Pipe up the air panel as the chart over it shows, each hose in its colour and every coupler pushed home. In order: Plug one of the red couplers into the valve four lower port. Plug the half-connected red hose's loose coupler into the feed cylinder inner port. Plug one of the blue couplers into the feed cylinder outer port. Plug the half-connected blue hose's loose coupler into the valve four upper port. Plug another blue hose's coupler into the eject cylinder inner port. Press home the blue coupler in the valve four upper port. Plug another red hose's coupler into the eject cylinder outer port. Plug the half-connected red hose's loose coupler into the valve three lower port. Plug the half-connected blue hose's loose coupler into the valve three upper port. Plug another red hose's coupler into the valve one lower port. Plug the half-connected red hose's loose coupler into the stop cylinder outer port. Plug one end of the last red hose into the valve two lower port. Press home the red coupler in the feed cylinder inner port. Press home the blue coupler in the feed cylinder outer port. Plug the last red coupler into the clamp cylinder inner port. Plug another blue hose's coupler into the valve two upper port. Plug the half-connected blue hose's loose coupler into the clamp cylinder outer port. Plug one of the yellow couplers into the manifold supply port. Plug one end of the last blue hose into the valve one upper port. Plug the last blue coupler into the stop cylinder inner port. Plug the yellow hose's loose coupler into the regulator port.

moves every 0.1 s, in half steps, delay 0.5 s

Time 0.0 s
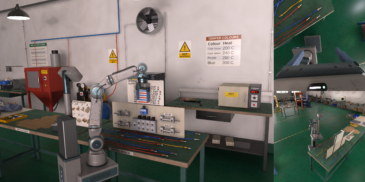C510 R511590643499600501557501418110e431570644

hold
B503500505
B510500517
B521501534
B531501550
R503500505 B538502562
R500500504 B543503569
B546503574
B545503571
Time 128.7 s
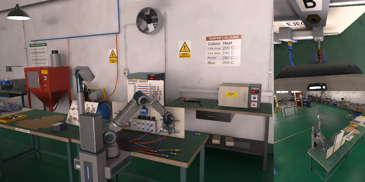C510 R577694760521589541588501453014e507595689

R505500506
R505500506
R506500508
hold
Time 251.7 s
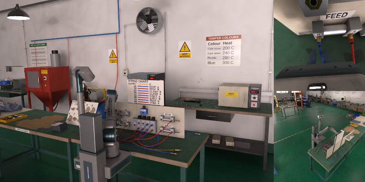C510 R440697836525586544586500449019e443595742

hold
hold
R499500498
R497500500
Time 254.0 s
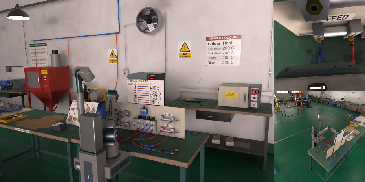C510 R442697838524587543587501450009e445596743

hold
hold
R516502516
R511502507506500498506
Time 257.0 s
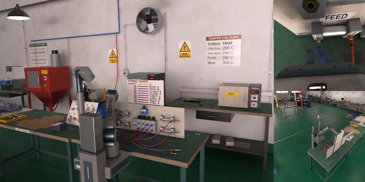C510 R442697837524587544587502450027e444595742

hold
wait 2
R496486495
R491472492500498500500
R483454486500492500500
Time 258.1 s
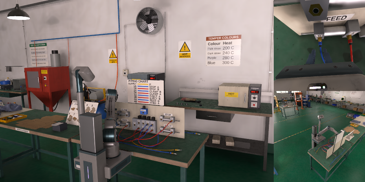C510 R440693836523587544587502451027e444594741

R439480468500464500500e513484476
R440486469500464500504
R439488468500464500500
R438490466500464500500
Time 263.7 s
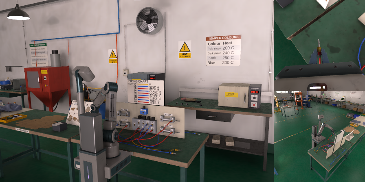C510 R392674790478587545591501542014e448575708

R589484516499536498500
R587490516499538498500
R585496517500538500500
R586498519500536500500
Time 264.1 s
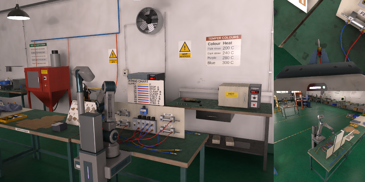C510 R410665791490586549598501518014e445571693

R586498524502536499500
R585500533502536499500
R583506542500534500500
R578508555500530500500
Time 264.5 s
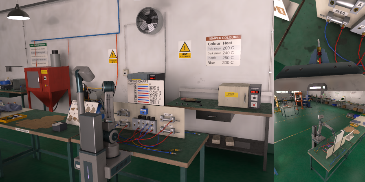C510 R428662794503587550600501491014e444570690

R567514567500524500500e551526572
R556518573500518500500
R550516568500510500500
R539512556502504499500
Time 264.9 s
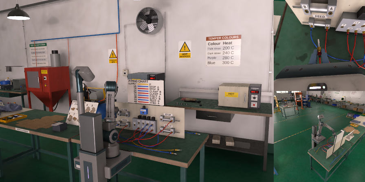C510 R446662800516587547594501466014e449571694

R527508538502502499500
R515504524
R505502512
hold
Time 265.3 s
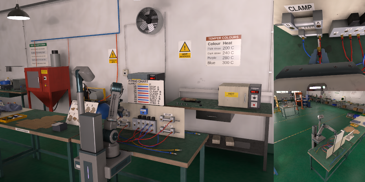C510 R460666814523587543587501451014e459576709

hold
hold
R501498502
R501498504497502500500
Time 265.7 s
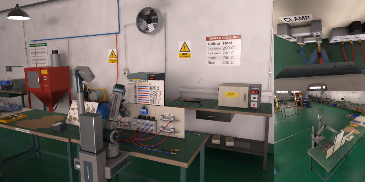C510 R465667821524587543586501450014e463580717

R501498507
hold
R501500504
R502500506
R505502506
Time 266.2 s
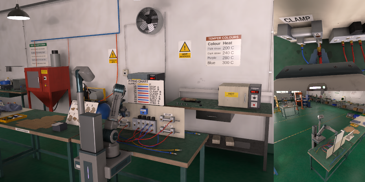C510 R465667821524587543586501450014e463580717

R504502505
R504500505
R505498506
R505500506
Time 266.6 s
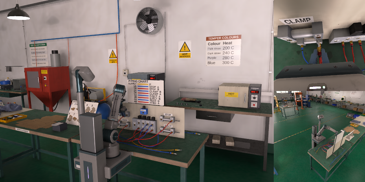C510 R465667823525587542586500449014e463581719

R504500507
R504500507
R504500507
hold
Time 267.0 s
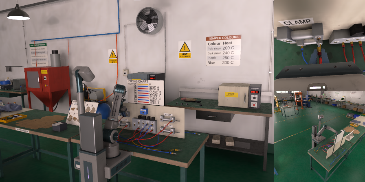C510 R466667824525587542586500449014e464582720

hold
hold
R503500503
R505498506
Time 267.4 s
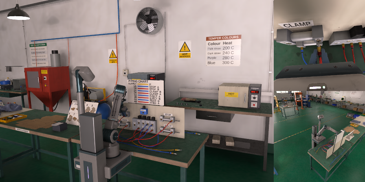C510 R467667825525587542586500449014e465583721

R506498508
R505498509
R505500509
R506500510
R508498509
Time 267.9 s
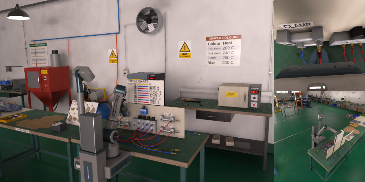C510 R467667826525587542586500449014e465583721

R508498509
hold
hold
hold
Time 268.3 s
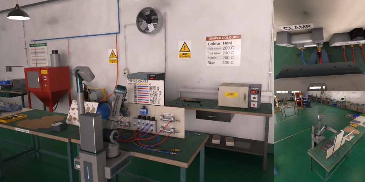C510 R468667827525587542586500449014e465584722

hold
R504498502503500500515
R503498497503500500510
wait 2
R497500500
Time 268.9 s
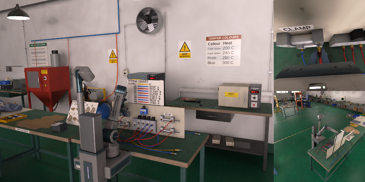C510 R468667828524588542586500449014e466584723

hold
hold
hold
R492502488502498499503
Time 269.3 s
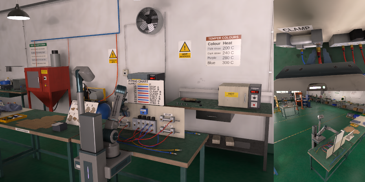C510 R469667827524587542586501449024e466584722

R485506476502498499494
R480506470
R482508473500500500490
R486506480
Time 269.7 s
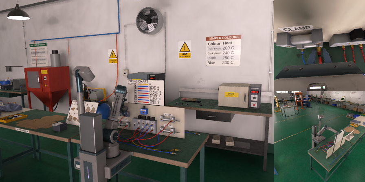C510 R468667827524587543586501449024e466584722

R490502488
R496500495e506500498
hold
R505500503
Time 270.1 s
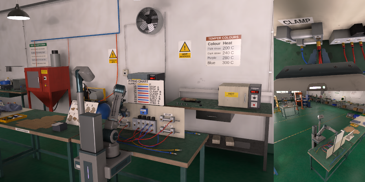C510 R465668823525587544586501450012e464582719

R505500509
R508500512
R509500514
R507498515
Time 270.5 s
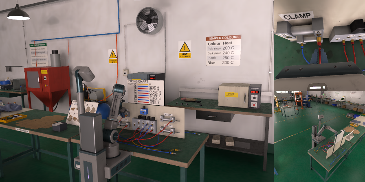C510 R464669821525587543586501450009e463580717

R507498515
R510498518
R511498522502500499497
R512498524502500499508
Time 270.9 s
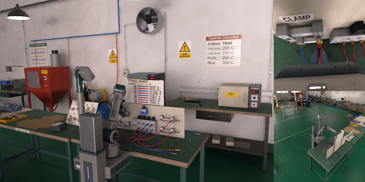C510 R465669822524587543586501450009e464581719

R511498522
R511498519504498499500
R510498518
hold
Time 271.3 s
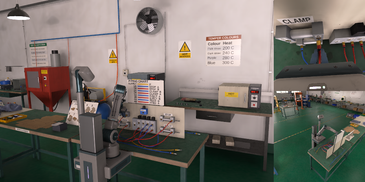C510 R466668824524587542586500450010e465582720

hold
R510500518
hold
hold
